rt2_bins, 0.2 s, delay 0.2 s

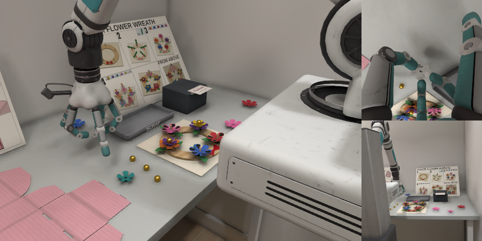R 605 66 48, -1 -1 -100, -13 -99 1, 33, tips 0 -25 132, 101 -33 139, 14 19 133, -14 19 133, -101 -33 139. Base. Camera 16 496 442, 53 -72 -45, -80 -60 3

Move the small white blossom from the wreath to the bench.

0 129 129 119 128 128 128 226 128 128 128 127 128 128 128 128 128 128 128 128 128 128 128 128 128 128
